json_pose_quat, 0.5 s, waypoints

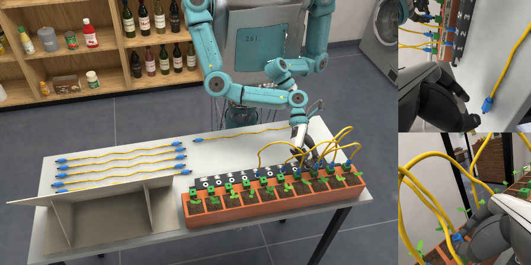R 613 41 119, 72 43 -55, 51 -86 -1, 2, tips 14 34 124, 16 58 125, 6 45 63. L 328 136 50, 4 57 -82, -100 2 -3, 15, tips 15 -26 124, 15 -67 126, 6 -44 74. Base. Camera 1208 -446 987, -68 12 -72, 19 98 -1
{"right": {"position": [0.613, 0.041, 0.119], "rotation": [0.130, -0.850, -0.229, -0.457], "gripper": 0.002, "thumb": [0.014, 0.034, 0.124], "index": [0.016, 0.058, 0.125], "middle": [0.006, 0.045, 0.063]}, "left": {"position": [0.328, 0.136, 0.050], "rotation": [0.226, -0.670, 0.679, 0.198], "gripper": 0.015, "thumb": [0.015, -0.026, 0.124], "index": [0.015, -0.067, 0.126], "middle": [0.006, -0.044, 0.074]}, "base": [0.000, 0.000, 0.000]}

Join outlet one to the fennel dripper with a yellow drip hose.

{"right": {"position": [0.613, 0.041, 0.116], "rotation": [0.130, -0.850, -0.229, -0.456], "gripper": 0.000, "thumb": [0.019, 0.063, 0.111], "index": [0.021, 0.031, 0.112]}, "left": {"index": [0.015, -0.068, 0.125], "middle": [0.006, -0.044, 0.073]}}
